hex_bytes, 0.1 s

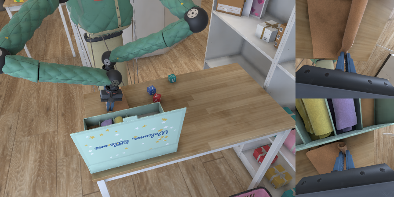R -251 914 900, -23 97 -7, -93 -24 -26, 8. L -293 911 1072, -24 97 -7, -93 -25 -26, 6. Base. Camera 962, -3 68 73, 100 4 0

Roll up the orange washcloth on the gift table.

7FE7B77E37337FD801F3D8017AD7DC73A808802F49800800800
